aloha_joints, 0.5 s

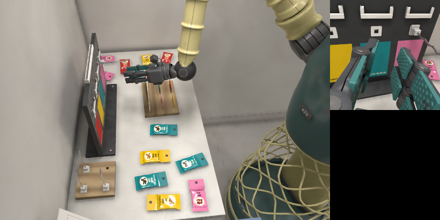R joints 141 25 1 131 15 73 -9, 734 -403 215, 88 -41 -25, -47 -86 -21, 30. Torso joints 605. Base. Camera 836 439 951, -19 -63 -75, -96 28 0
[2.457, 0.428, 0.026, 2.291, 0.261, 1.275, -0.158, 0.27, 0.605, 0.000, 0.000, 0.000]

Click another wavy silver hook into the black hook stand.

[2.424, 0.343, 0.365, 2.037, 1.134, 0.992, -0.416, 0.27, 0.605, 0.000, 0.000, 0.000]
